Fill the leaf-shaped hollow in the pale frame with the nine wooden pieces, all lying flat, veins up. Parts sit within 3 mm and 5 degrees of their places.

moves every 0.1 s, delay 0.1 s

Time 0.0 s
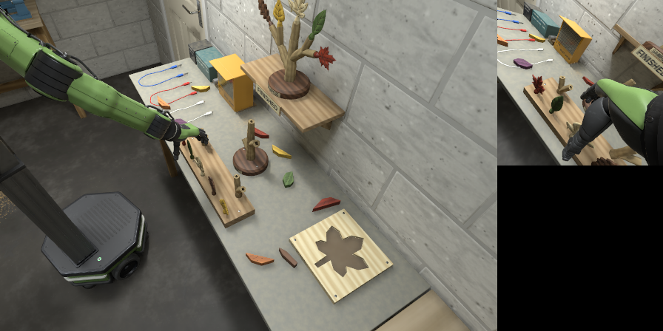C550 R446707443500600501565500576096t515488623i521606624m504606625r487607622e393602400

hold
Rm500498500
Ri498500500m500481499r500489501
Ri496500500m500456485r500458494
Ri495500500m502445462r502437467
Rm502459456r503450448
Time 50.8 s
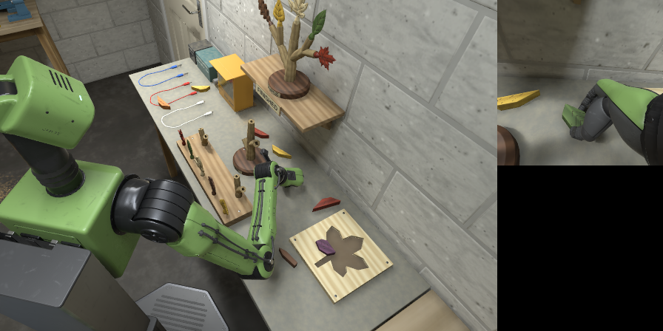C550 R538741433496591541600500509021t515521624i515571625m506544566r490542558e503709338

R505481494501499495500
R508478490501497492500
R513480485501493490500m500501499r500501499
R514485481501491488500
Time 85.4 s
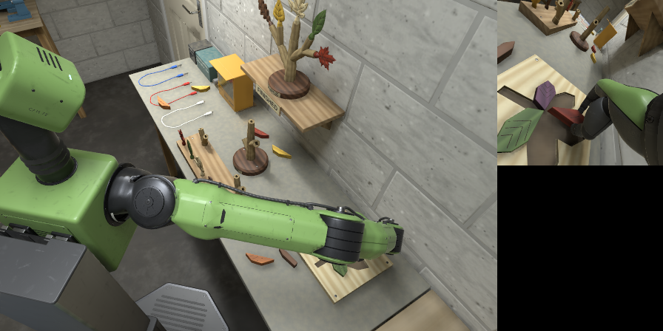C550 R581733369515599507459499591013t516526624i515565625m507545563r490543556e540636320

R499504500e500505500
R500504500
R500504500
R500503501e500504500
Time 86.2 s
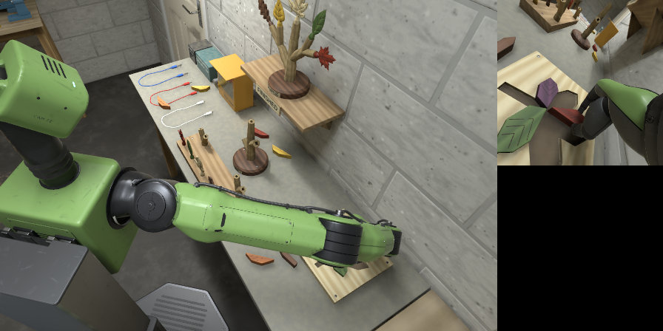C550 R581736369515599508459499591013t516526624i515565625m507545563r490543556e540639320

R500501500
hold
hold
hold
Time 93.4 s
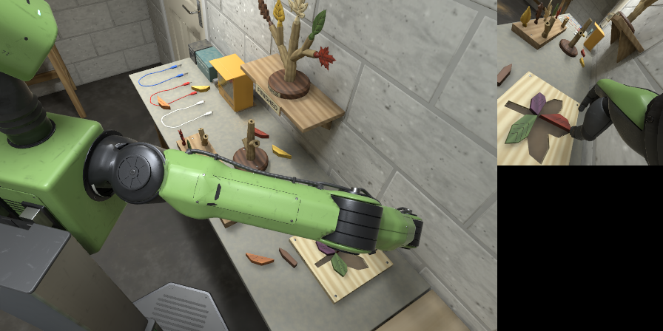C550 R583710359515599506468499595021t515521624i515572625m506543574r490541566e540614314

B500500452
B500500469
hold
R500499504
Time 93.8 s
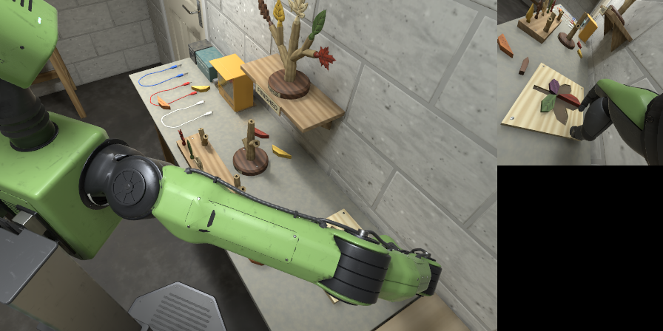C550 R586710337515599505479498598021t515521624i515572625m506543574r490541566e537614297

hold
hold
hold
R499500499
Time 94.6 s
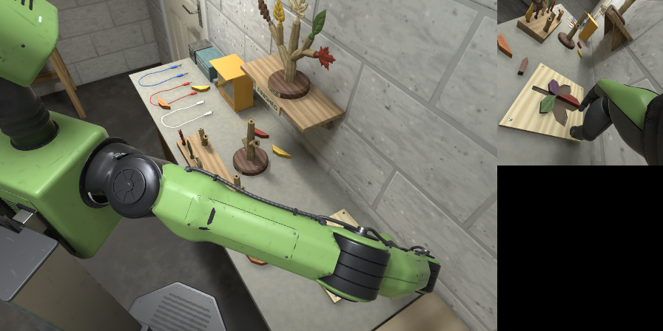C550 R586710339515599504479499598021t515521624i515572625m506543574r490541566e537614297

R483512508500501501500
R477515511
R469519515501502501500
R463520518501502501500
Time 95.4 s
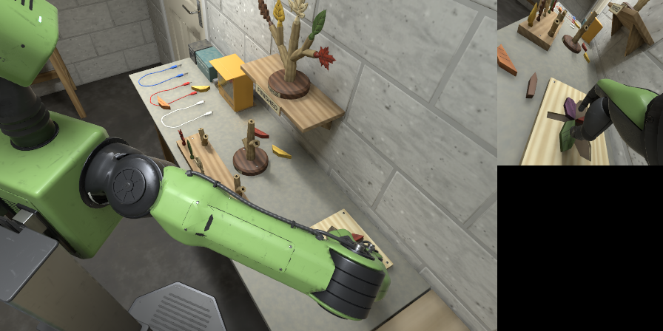C550 R561724350513599505485497599021t515521624i515572625m506543574r490541566e534617292

R456511510500506501500
R456508508500507501500
R456506506501507501500
R457504504501508502500
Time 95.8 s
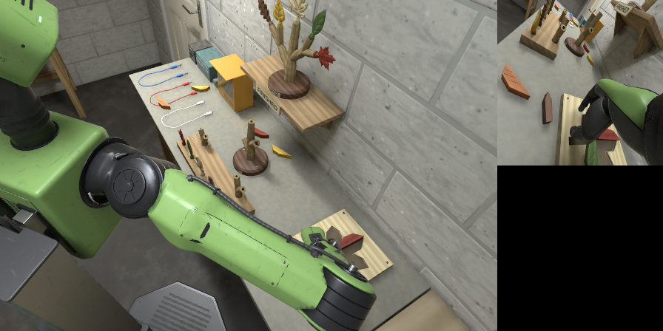C550 R543728355513599504494497600021t515521624i515572625m506543574r490541566e531622287

R456503502500510502500
R456501500500511503500
R456498499499512504500
R458497497499513504500
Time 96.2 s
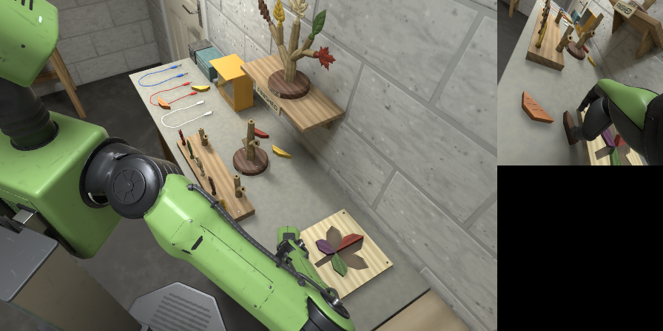C550 R525729356510599503508496600021t515521624i515572625m506543574r490541566e524630279

R462496496499512504500
R468496495499510504500
R477496496499508504500
R484498497499506503500
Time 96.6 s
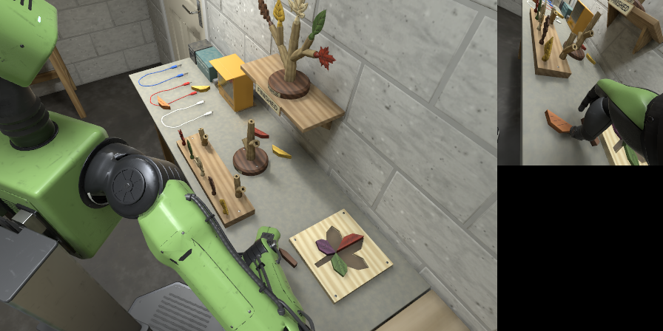C550 R510727354505600500525499597021t515521624i515572625m506543574r490541566e513638271

R492499498
hold
R500499500500501500500
hold
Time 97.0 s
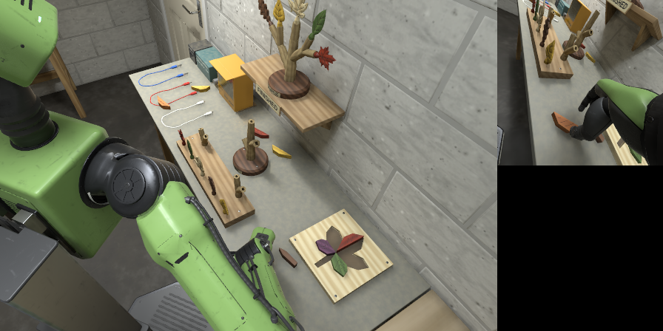C550 R507727354503600499529500596021t515521624i515572625m506543574r490541566e510640269

R499500501500500500500
R499500500
R500500500
hold
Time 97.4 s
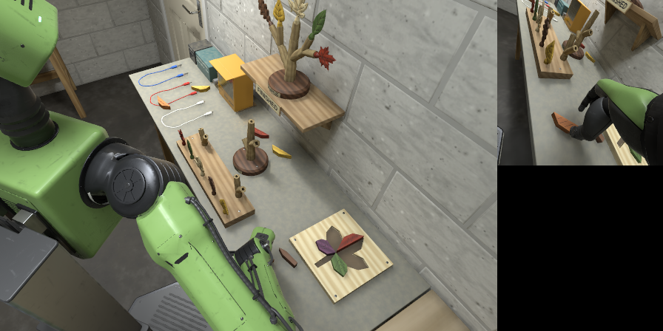C550 R507727354503600499529500596021t515521624i515572625m506543574r490541566e509640268

hold
hold
R500500500
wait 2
R500503500
R500509500e500509500
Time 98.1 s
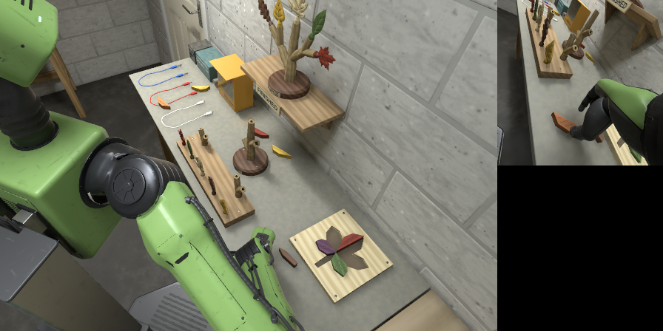C550 R507727354503600499529500596021t515521624i515572625m506543574r490541566e509640269

R500516500e502516501
R500519501e503519501
R500516501e501516501
hold
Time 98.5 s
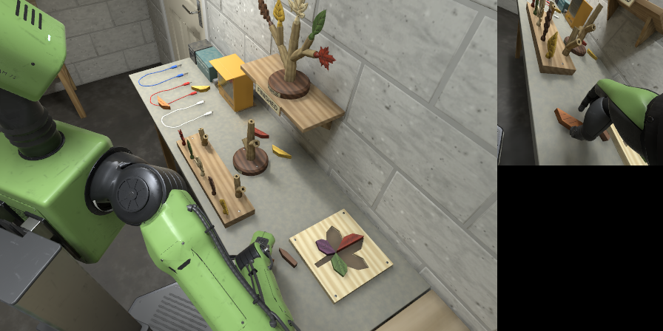C550 R507733354503600499529500596021t515521624i515572625m506543574r490541566e509646269

hold
hold
hold
hold
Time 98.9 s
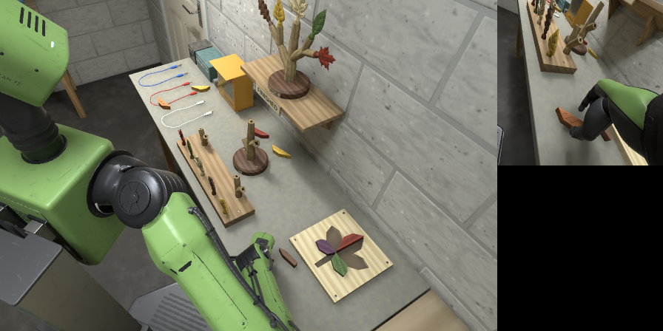C550 R507734354503600499529500596021t515521624i515572625m506543574r490541566e510648269

hold
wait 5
R500504500e500505500
R500511500e500511500
R500516501e500516500
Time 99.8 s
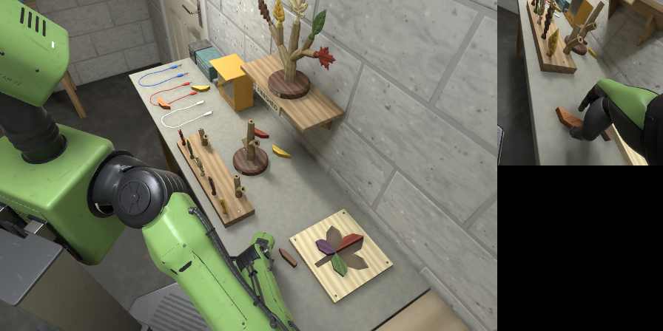C550 R507735354503600499529500596021t515521624i515572625m506543574r490541566e510648269

R500513501e500514500
R500506501
hold
hold
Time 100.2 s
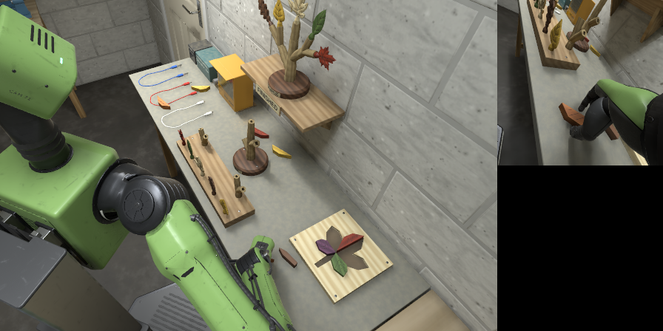C550 R507740354503600499529500596021t515521624i515572625m506543574r490541566e510653269

hold
hold
hold
hold
hold
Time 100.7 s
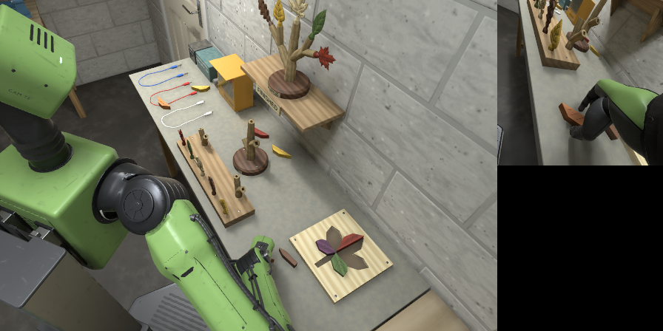C550 R507740354503600500529500596021t515521624i515572625m506543574r490541566e509653269

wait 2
Rt500505500i500497500
Ri500496500
Rt500505500i500496500
Rt500505500i500496500
Rt500504500i500496500
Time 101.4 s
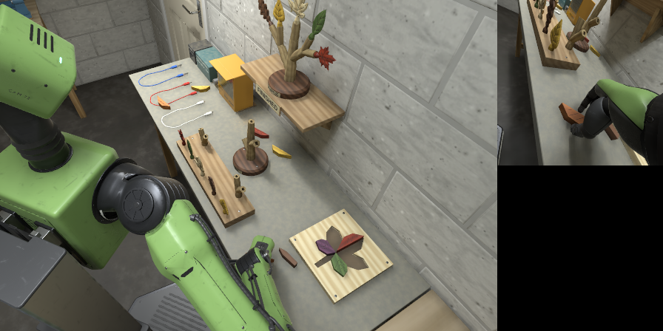C550 R507740354503600500529500596014t515527624i515568625m506543574r490541566e509653269

Rt500504500i500496500
Rt500504500i500495500
Rt500504500i500495500
Rt500503499i500497499
Rt500507498i501493498m500500498r500500498
Rt501511496i502489496m500500497r500500497
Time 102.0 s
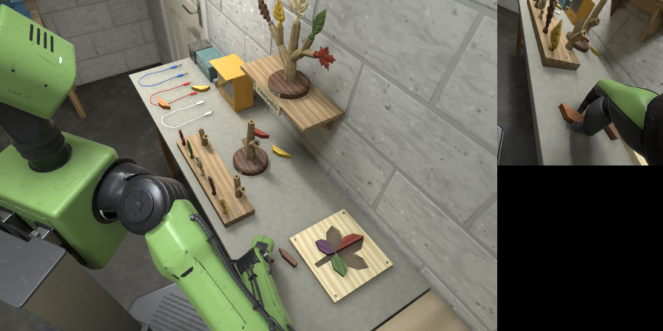C550 R507740354503600500529500596009t515531625i515565626m506543574r490541566e509653269

hold
Rt501512497i501489497m500500497r500500497
Rm500500497r500500497
Rm500500497
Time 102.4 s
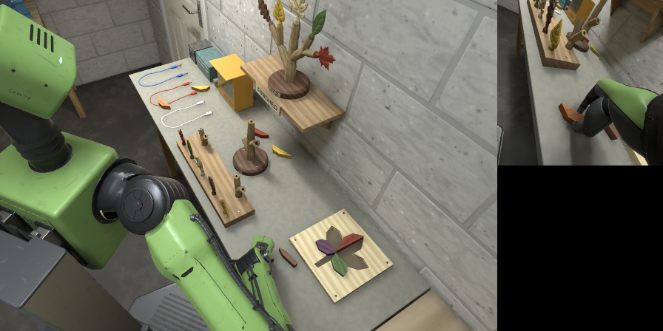C550 R507740354503600500529500596007t515531624i516564625m506543571r490541563e509653269

Rm500500497r500500497
hold
Ri502488497m500500497r500501497
hold
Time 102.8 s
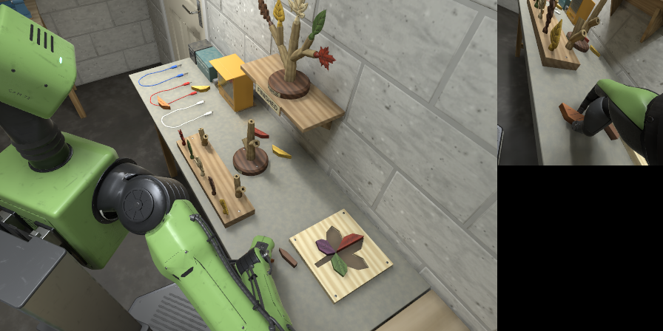C550 R507740354503600500529500596007t515532624i515564625m506543567r490541559e509653269

Rm500500497r500501498
hold
hold
Rm500501499r500501499
R499497500e501496500
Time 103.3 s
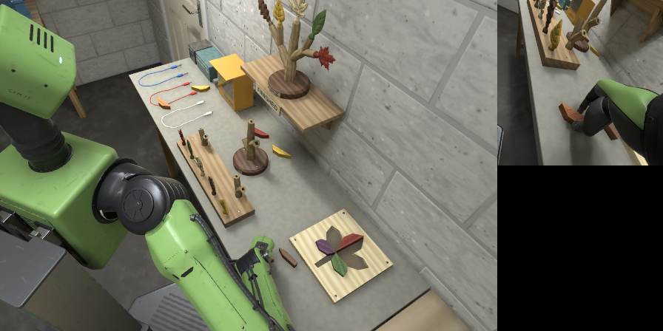C550 R507740354503600500529500596007t515532624i516564626m506543564r490542556e509653269

R499490500e501489500
R500481500e503480501
R500474500e505473503
R500472499e507471503
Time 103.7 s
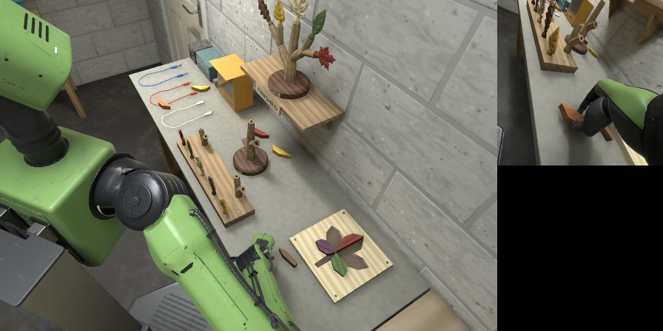C550 R507734354503600499529500596008t515532624i516564626m506544563r490543556e510649269

R500474499e504473502
R500475499e502475501
R500475499e501476501
R500476499e501477500
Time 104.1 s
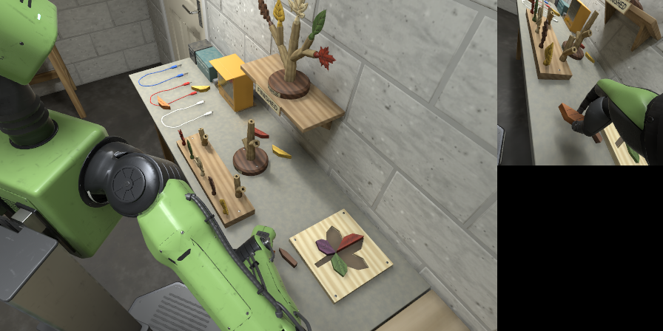C550 R507723354502600498529501596008t515532624i516564626m506544563r490543556e512637270

R500478499e497479499
R500483500e491485496
R500491500
hold
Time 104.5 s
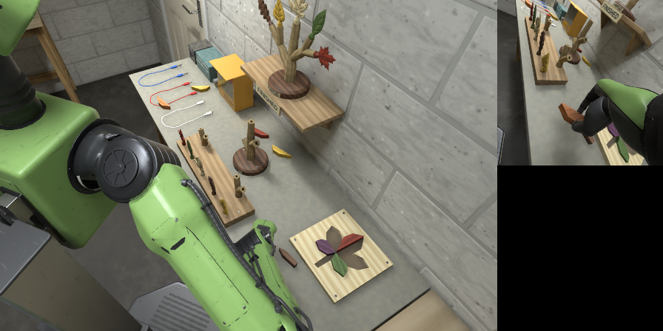C550 R507715354503600499529500596008t515532624i516564626m506544563r490543556e510629269

hold
hold
hold
R503500501500502500500
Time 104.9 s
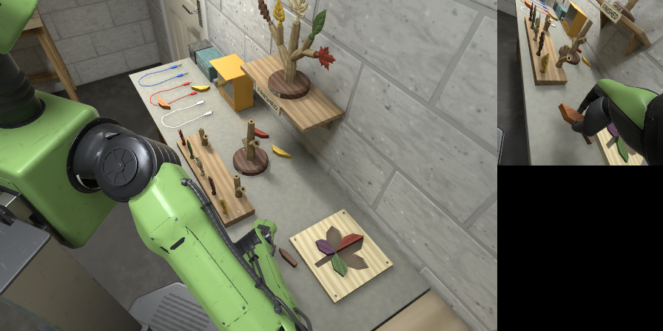C550 R507715354503600499529500596008t515532624i516564626m506544563r490543556e510628269

R507501502500505499500
R514503505500508498500
R519505507500511498500
R524505509501514498500
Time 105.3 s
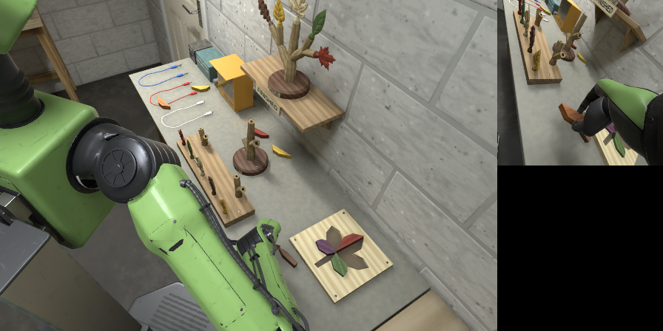C550 R511716355504600499537500593008t515532624i516564626m506544563r490543556e509630269

R527505510501516498500
R528505511501517497500
R528504512501518497500
R528503512501518498500
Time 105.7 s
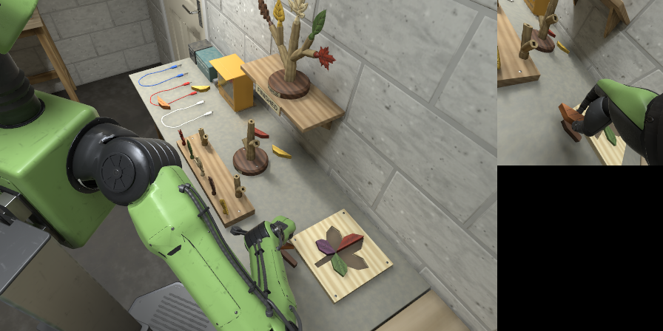C550 R523719359506600498557498582008t515532624i516564626m506544563r490543556e507637272

R528503513501518498500
R529503513501517498500
R529503513501517498500
R528502512501517499500
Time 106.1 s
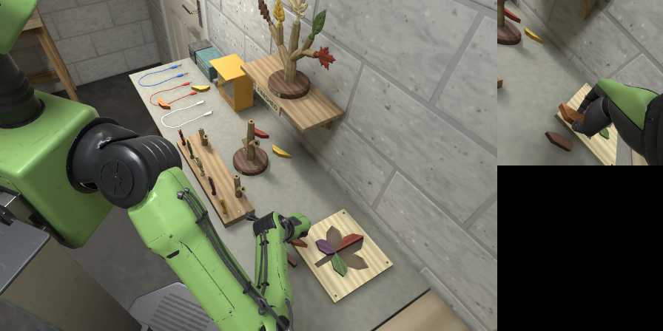C550 R534720363508600498576495565008t515532624i516564626m506544563r490543556e504646278

R527502512501518500500
R528502511501518500500
R528502509501517500500
R527502509501517500500
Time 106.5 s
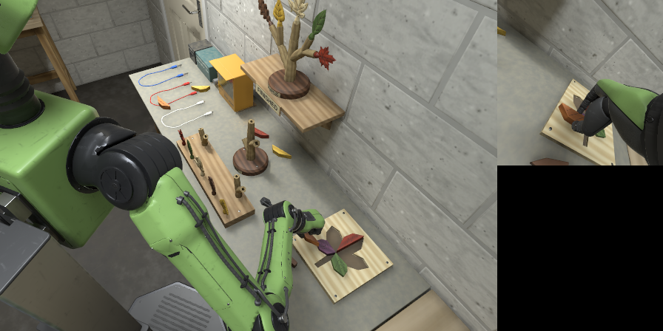C550 R545722367508600497590494543008t515532624i516564626m506544563r490543556e503654286

R527502509501517501500
R525503508501518501500
R525504506501518502500
R524504505500517502500
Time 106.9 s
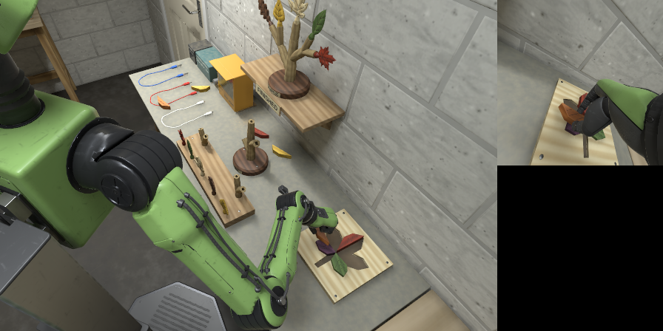C550 R556723370505600497598495519008t515532624i516564626m506544563r490543556e504660297

R522504504500516502500
R519504502500515502500
R515504501500513502500
R510502500500509501500
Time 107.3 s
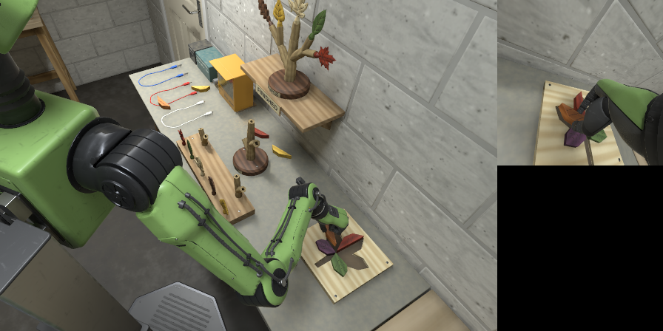C550 R564726372501600497600498496008t515532624i516564626m506544563r490543556e505663308

R507501499500506501500
R504500499
R502499500500501500500
hold
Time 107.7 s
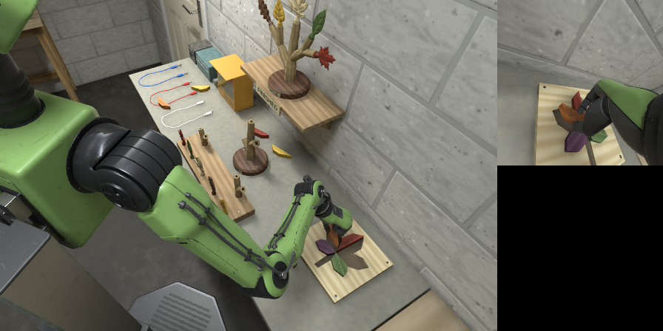C550 R567727372500600497599499489008t515532624i516564626m506544563r490543556e506663312

hold
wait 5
R499494500500501499500
R499487500
R498484500500501498500t502511497m500501500
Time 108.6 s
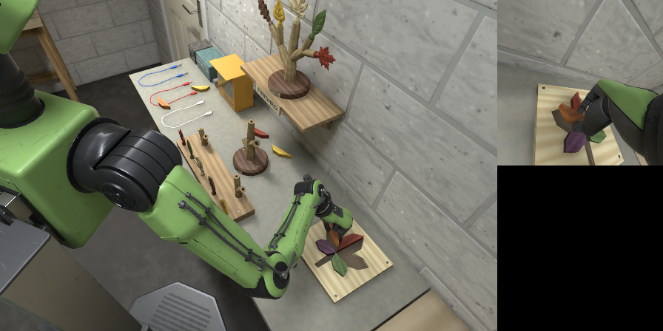C550 R567725372501600496599499488008t515532624i516564626m506544563r490543556e506663312

R498486500500501499500
R499491500
R500496500500501500500
hold
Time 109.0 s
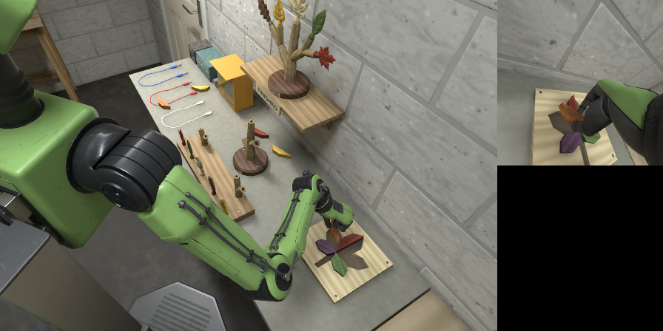C550 R566720372503600496599497487008t516532624i516564626m506545563r490543556e508662310

R500500500
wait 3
R500501500
R500502500
R499502500
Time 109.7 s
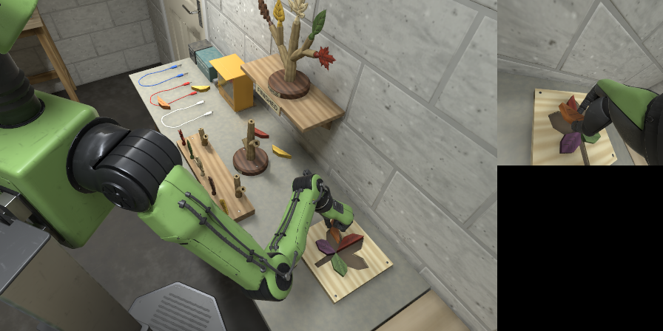C550 R566720372503600496599497486008t516532624i516564626m506545563r490543556e508662310

R499502500
R500502500
R500502500e500504500
R500503500
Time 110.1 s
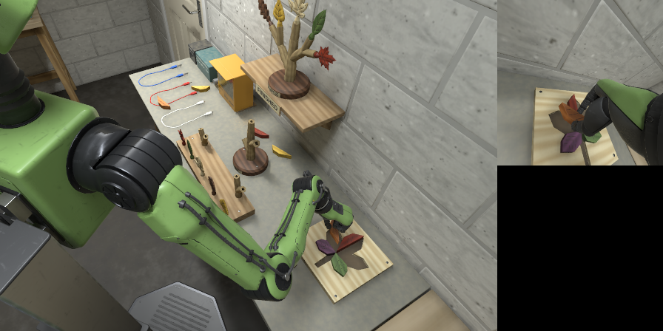C550 R566721372502600496599497486008t516532624i516564626m506545563r490543556e507662311

R499503500e500505500
R500503500
R500504500e500505500
R500504500
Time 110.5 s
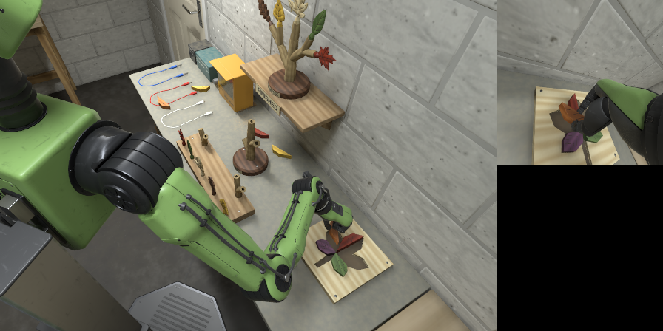C550 R566723372502600496599497486008t516532624i516564626m506545563r490543556e507664310

R499504500e500506500
R499504500
R500505500e500506500
R500505500
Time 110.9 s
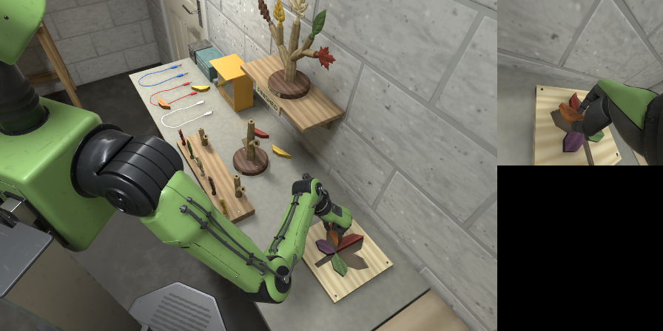C550 R566724372502600496599497486008t516532624i516564626m506545563r490543556e507665310

R500505500e500507500
R500505501
R500506500e500507500
R500505500
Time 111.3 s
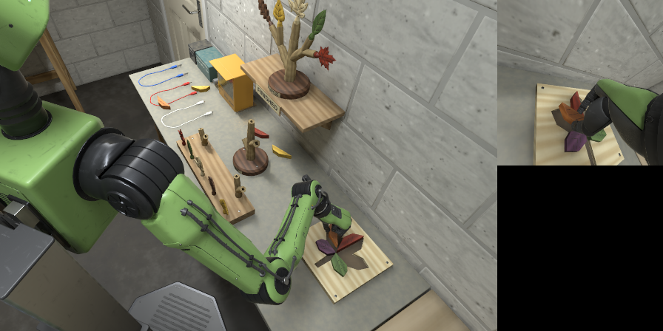C550 R566727372502600496599497486008t516532624i516564626m506545563r490543556e507668311

R499505500e500507500
R499505500
R500506500e500507500
R500505500
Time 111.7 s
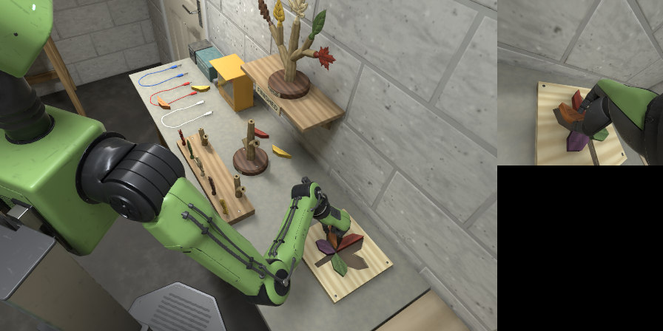C550 R566729372502600496599497486008t516532624i516564626m506545563r490543556e507670311

R500505500e501507500
R500505501
R499505500e500507500
R500504500
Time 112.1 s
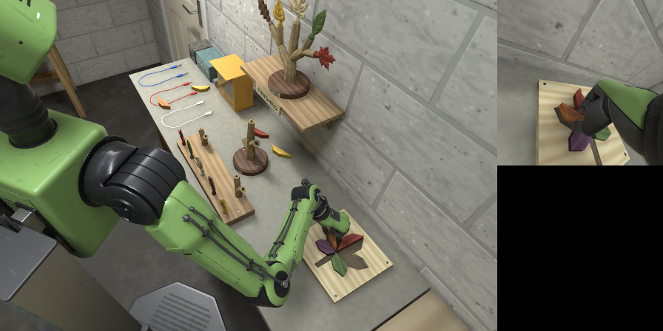C550 R566731372502600496599497486008t516532624i516564626m506545563r490543556e507672311

R500505500e500506500
R500504500
R499504500e500506500
R499504500
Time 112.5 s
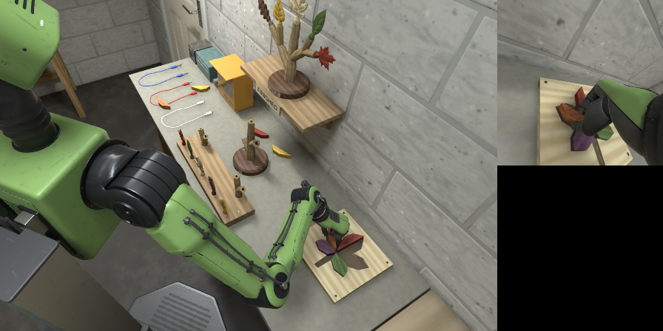C550 R566733372502600496599497486008t516532624i516564626m506545563r490543556e507674311

R500504500e500505500
R500503500
R500503500e500504500
R499503500
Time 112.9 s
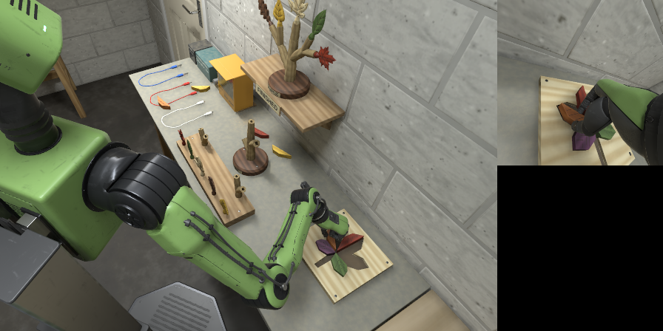C550 R566735372503600496599497486008t516532624i516564626m506545563r490543556e507676311

R500503500
R500502500e500503500
hold
R499501500
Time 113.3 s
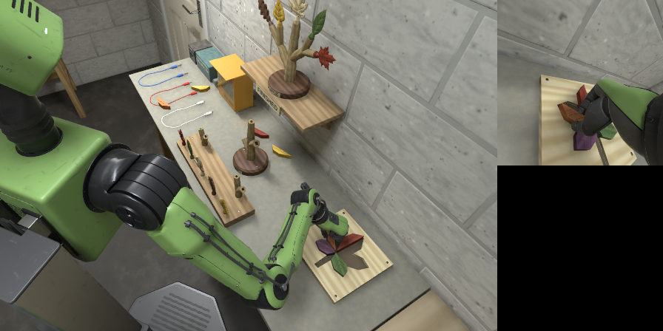C550 R566736372502600496599497486008t516532624i516564626m506545563r490543556e507677311

hold
hold
Rt500511497i501488496
hold
hold
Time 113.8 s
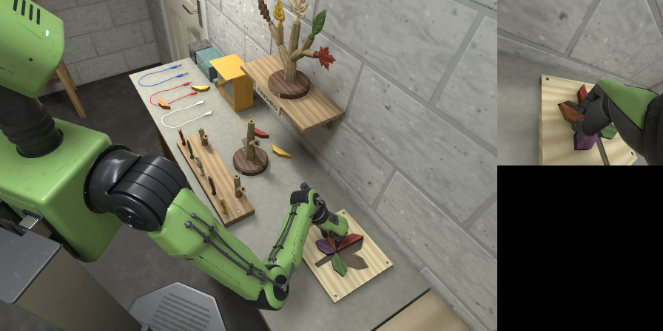C550 R566736372502600496599497486008t516532624i516564626m506545563r490543556e507677310

hold
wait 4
R500500501
hold
R500500501
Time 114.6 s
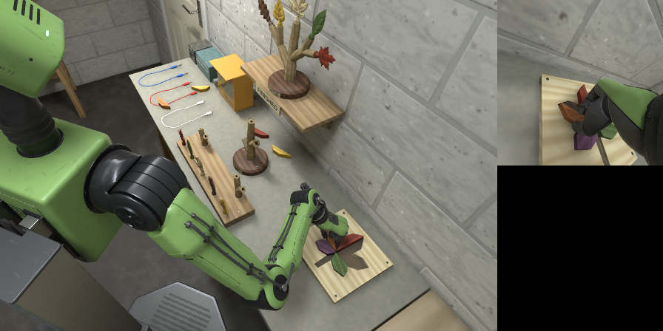C550 R566736372502600496599497486008t515532624i515564625m506545563r490543556e507677311

R500500501
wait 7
Rt501509498i501491498
Rt501503499i501497499
Rt500499500i500501500
